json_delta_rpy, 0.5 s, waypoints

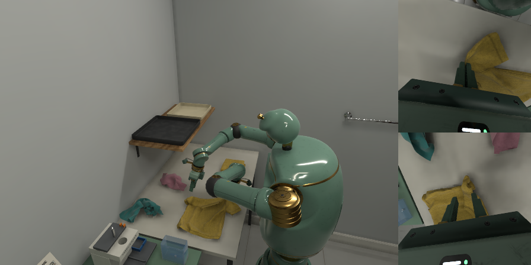R 543 -115 122, 22 14 -97, 2 -99 -14, 32. L 340 -177 43, 18 -5 -98, 0 100 -5, 2. Base. Camera 128 938 1010, 29 -85 -43, -95 -31 -3

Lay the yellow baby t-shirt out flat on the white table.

{"right": {"position": {"x": -0.9, "y": 26.3, "z": -54.1}, "rotation": {"roll": -8.0, "pitch": 9.4, "yaw": -0.7}}, "left": {"rotation": {"roll": -0.1, "pitch": 0.0, "yaw": 0.1}, "grip": 0.01}, "base": {"forward": 0.0, "left": 0.1, "turn_left": 0.0}}
